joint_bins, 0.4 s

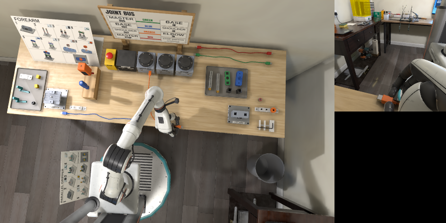R joints 21 28 101 -67 104 158, 422 -333 800, -5 -53 -84, -100 10 -1, 2, tips 25 49 154, 26 81 157, 9 64 89, -14 60 80, -31 60 72. Torso joints 357. Base. Camera 319 -272 2205, 14 1 -99, 5 -100 0

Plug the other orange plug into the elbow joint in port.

123 108 146 123 109 123 0 128 128 128 128 127 128 128 128 128 127 129 127 128 128 128 128 128 128 128
